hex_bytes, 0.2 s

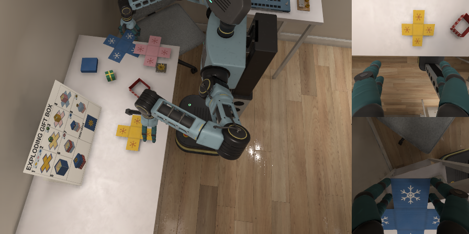R -247 1312 1065, 0 100 0, 91 0 -41, 76, tips 19 -46 131, 19 47 131, -19 48 131, -19 -48 131. L -76 1021 370, 0 100 0, 12 0 99, 112, tips 19 66 131, 19 -66 131, -19 -66 131, -19 66 131. Base. Camera 2118, 2 93 37, 100 -2 0

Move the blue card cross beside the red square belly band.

80080080080080080058B8007F18008008237F38007D880080081B800800800800800800800000800800800800800800800800800800800800800800800
